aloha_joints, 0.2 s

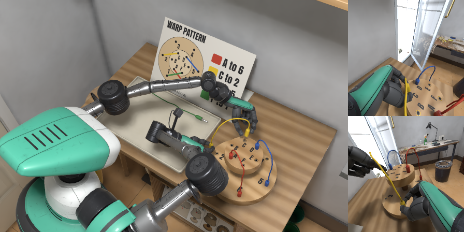R joints 128 19 -120 114 -113 107 23, 541 -123 105, 75 -9 -66, -12 -99 0, 1, tips 16 35 124, 17 58 125, 7 45 63, -10 43 56, -22 42 51. L joints 108 -5 -82 40 112 -54 23, 634 -208 191, -34 -54 -77, -86 50 4, 12, tips 15 -28 124, 15 -65 125, 6 -44 75, -10 -40 66, -21 -39 60. Torso joints 159. Base. Camera -52 -639 1356, 38 45 -80, 72 -69 -5
[1.880, -0.080, -1.430, 0.705, 1.952, -0.934, 0.393, 0.12, 0.015, -0.028, 0.124, 0.015, -0.065, 0.125, 0.006, -0.044, 0.075, -0.010, -0.040, 0.066, -0.021, -0.039, 0.060, 2.238, 0.326, -2.102, 1.983, -1.974, 1.868, 0.402, 0.01, 0.016, 0.035, 0.124, 0.017, 0.058, 0.125, 0.007, 0.045, 0.063, -0.010, 0.043, 0.056, -0.022, 0.042, 0.051, 0.159, 0.000, 0.000, 0.000]

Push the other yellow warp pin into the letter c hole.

[1.880, -0.088, -1.427, 0.688, 1.954, -0.939, 0.384, 0.12, 0.015, -0.028, 0.124, 0.015, -0.065, 0.125, 0.006, -0.044, 0.075, -0.010, -0.040, 0.065, -0.022, -0.039, 0.059, 2.238, 0.326, -2.102, 1.983, -1.974, 1.867, 0.402, 0.00, 0.020, 0.061, 0.113, 0.021, 0.030, 0.111, 0.006, 0.045, 0.063, -0.010, 0.043, 0.056, -0.022, 0.042, 0.051, 0.159, 0.000, 0.000, 0.000]
